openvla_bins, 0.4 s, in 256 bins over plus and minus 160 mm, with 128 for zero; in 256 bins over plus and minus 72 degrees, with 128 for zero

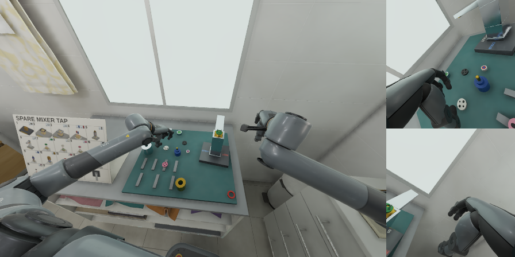R 263 5 518, 12 49 86, 34 -84 43, 65, tips 17 6 123, 27 87 125, 6 88 124, -13 41 67. L -158 74 710, 0 74 68, -56 56 -61, 23, tips 17 -19 108, 26 -74 109, 6 -44 75, -13 -40 67. Base. Head 15 43. Camera 598, 0 -74 -68

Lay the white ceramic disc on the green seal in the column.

128 128 128 128 128 128 173 128 128 128 128 128 128 128 128 128 128 128 128 128 147 144 128 127 128 63 128 128 128 128 128 128 128 128 128 128 128 128 128 128 128 128 128
